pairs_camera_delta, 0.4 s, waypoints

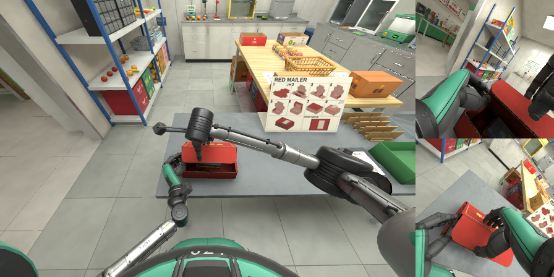R -27 40 514, 1 72 69, 4 -69 72, 64, tips 15 7 124, 21 86 125, 4 86 125, -13 86 122, -27 89 109. L -106 74 572, 33 -52 79, 88 46 -7, 0, tips 15 -39 124, 20 -55 126, 5 -51 123, -13 -46 121, -28 -50 109. Base. Head -1 45. Camera 588, 0 -67 -74

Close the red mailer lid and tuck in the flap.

R: position x=+0 y=+5 z=+8 rotation rx=-5.8 ry=+0.1 rz=-0.1 thumb thumb_x=+0 thumb_y=+1 thumb_z=+0 index index_x=+0 index_y=+0 index_z=+0 middle middle_x=+0 middle_y=+0 middle_z=+0 ring ring_x=+0 ring_y=+0 ring_z=+0 little little_x=+0 little_y=+1 little_z=+0 | L: position x=+0 y=+1 z=+1 rotation rx=-0.1 ry=-0.1 rz=+0.2 thumb thumb_x=-4 thumb_y=-17 thumb_z=-7 index index_x=-1 index_y=+16 index_z=-7 middle middle_x=+0 middle_y=+1 middle_z=+0 ring ring_x=+0 ring_y=+0 ring_z=+0 | base forward=+0 left=+0 turn_left=+0.0
